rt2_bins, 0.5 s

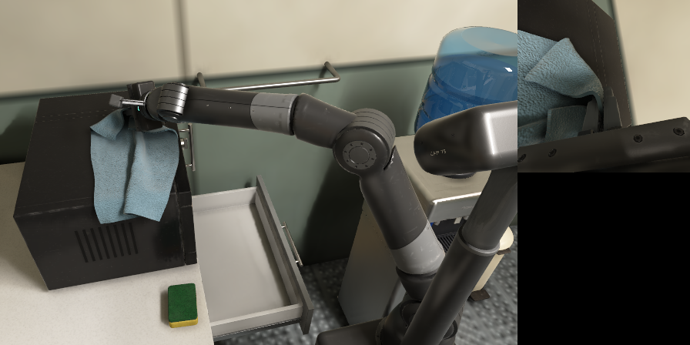R 611 608 1230, 72 53 -45, 49 7 87, 3. Camera -358 540 1824, 73 -22 -65, -25 -97 4

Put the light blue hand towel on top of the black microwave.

0 160 127 127 130 110 128 245
